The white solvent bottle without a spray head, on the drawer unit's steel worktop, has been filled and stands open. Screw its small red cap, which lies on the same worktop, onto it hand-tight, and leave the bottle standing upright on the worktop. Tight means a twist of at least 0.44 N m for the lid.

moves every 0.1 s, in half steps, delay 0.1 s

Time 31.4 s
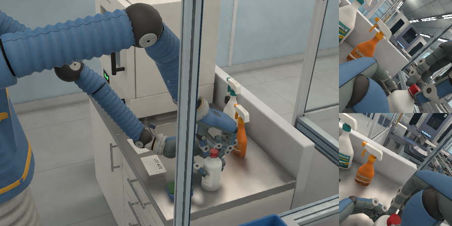C531 R551740587500600502600500507022t526546698i542595699m511595699r482565598e481591516 L550761589558521422420500440063t526473698i537384700m507384699r479385693e408674626

R492498503496612500500t503528491i498489496m499487494r500501496
R493498501496600500500t503529491m499486494r500501496
R495498502496588500500r500501496
R493496501497576501500t507529491r500501497
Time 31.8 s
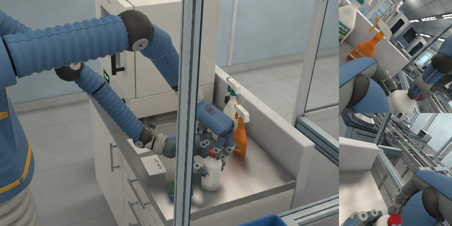C531 R551741587500600500582500443021t522548697i542594699m511596700r482567593e475604530 L550761589558521421420500441063t526473698i537384700m507384699r479385693e408674626

R491496500497558501500m499483493r500502498
R491496500500534500500
Rt513528492m499482492r500501499
hold
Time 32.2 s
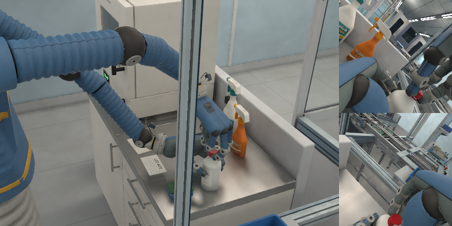C531 R550741587500600499564500424020t519549697i542593698m511597700r482569591e471615535 L549761589558521421419500441063t525473698i537384700m507384699r479385693e408674626

Rt515527492 Lt502469494
hold
R496496498500506500500t516528492
R496496498500518500500
